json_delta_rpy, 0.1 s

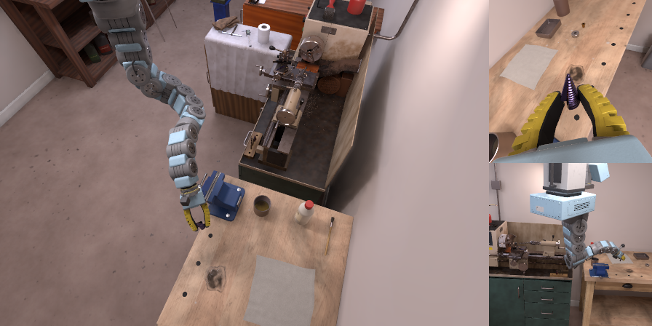R 757 -113 180, 74 -19 -65, -24 -97 1, 26. Base. Camera 1088 -144 1117, -43 29 -86, 56 83 0

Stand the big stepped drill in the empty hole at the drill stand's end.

{"arm": {"grip": 0.24}, "base": {"forward": -2.3, "left": 1.9, "turn_left": 0.0}}
